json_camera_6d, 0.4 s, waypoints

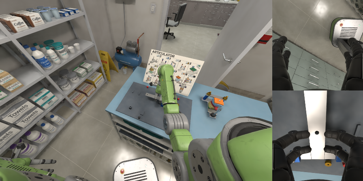R 178 67 776, 0 73 68, 42 -62 67, 26, tips 19 -22 130, 18 21 130, -18 21 130, -18 -21 130. L -485 382 477, 0 64 77, 98 -13 11, 126, tips 18 74 147, 18 -74 147, -18 -74 147, -18 74 147. Base. Head -10 50. Camera 697, 0 -64 -77
{"right": {"position": [0.178, 0.067, 0.776], "rotation": [-0.908, -0.287, 0.307, 0.420, -0.615, 0.667], "gripper": 0.026, "thumb": [0.019, -0.022, 0.130], "index": [0.018, 0.021, 0.130], "middle": [-0.018, 0.021, 0.130], "ring": [-0.018, -0.021, 0.130]}, "left": {"position": [-0.485, 0.382, 0.477], "rotation": [-0.173, -0.757, 0.630, 0.985, -0.134, 0.110], "gripper": 0.126, "thumb": [0.018, 0.074, 0.147], "index": [0.018, -0.074, 0.147], "middle": [-0.018, -0.074, 0.147], "ring": [-0.018, 0.074, 0.147]}, "base": [0.000, 0.000, 0.000], "head": [-0.174, 0.877]}

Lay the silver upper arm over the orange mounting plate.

{"right": {"position": [0.301, 0.049, 0.741], "rotation": [-0.999, 0.045, 0.008, -0.027, -0.705, 0.709], "gripper": 0.012, "thumb": [0.018, -0.005, 0.120], "index": [0.018, -0.007, 0.113], "middle": [-0.018, -0.006, 0.113], "ring": [-0.018, 0.006, 0.112]}, "left": {"position": [-0.484, 0.381, 0.477], "rotation": [-0.173, -0.757, 0.630, 0.985, -0.134, 0.110], "gripper": 0.126, "thumb": [0.018, 0.074, 0.147], "index": [0.018, -0.074, 0.147], "middle": [-0.018, -0.074, 0.147], "ring": [-0.018, 0.074, 0.147]}, "base": [0.000, 0.000, 0.000], "head": [-0.173, 0.877]}
